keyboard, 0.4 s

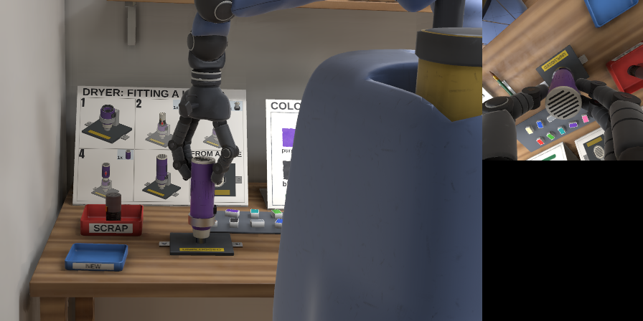R -61 421 1587, 0 100 -1, -84 0 54, 43, tips 0 -34 177, 15 30 178, -15 33 178. Camera 584, 1 24 97, 100 -4 0

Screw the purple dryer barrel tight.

> a1 r18 z33 thumb 0 -14 0 index 0 19 0 middle 0 13 0
